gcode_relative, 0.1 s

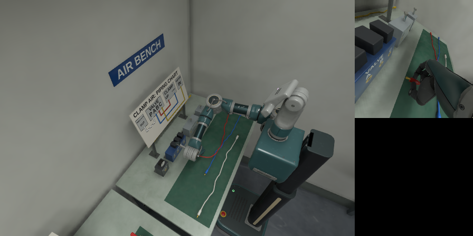R 428 56 28, 13 0 -99, -3 -100 0, 1, tips 17 35 106, 19 56 108, 6 45 63, -10 43 55, -22 42 51. Base. Camera 124 609 1081, 41 -54 -74, -84 -54 -7

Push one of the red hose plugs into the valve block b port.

G91 G1 X11.1 Y0.5 Z0.0 A0.0 B0.0 C0.0 S0.4
